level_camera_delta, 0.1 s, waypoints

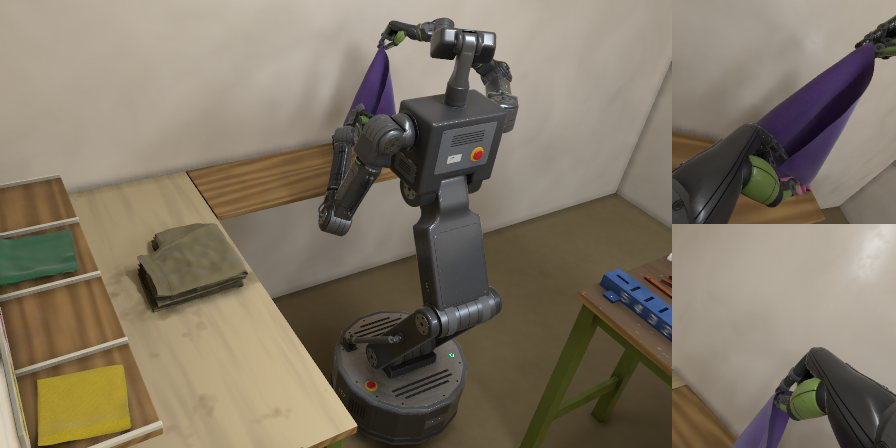R 230 770 2125, -62 79 5, -63 -53 56, 0, tips 13 37 125, 17 49 125, 7 45 63, -10 43 56, -22 42 51. L 232 1005 2034, 81 24 53, 53 10 -84, 16, tips 15 -25 125, 15 -68 126, 6 -44 74, -10 -40 66, -21 -39 59. Base. Camera 1272, 6 59 81, 100 -9 0

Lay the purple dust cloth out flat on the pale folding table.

R499500500499500500500t502514496i502488495m500500500r500500500l501499501 L519506512500501500499t500501500i500501500m500501499r500500500l500500500 B500500500
